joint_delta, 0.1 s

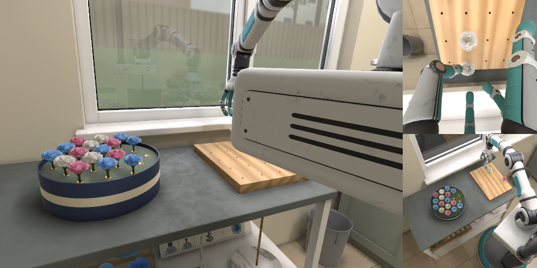R joints 29 65 51 3 65 -51, 685 -338 165, 0 6 -100, 94 34 2, 55, tips 0 -36 147, 110 -36 132, 21 29 147, -21 29 147, -111 -36 131. Torso joints 767. Base. Camera 8 370 347, 76 -59 -28, -61 -79 3

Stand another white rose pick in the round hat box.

R502541466494492501501t500500500i503499496m500500500r500500500l498499498 B500500500
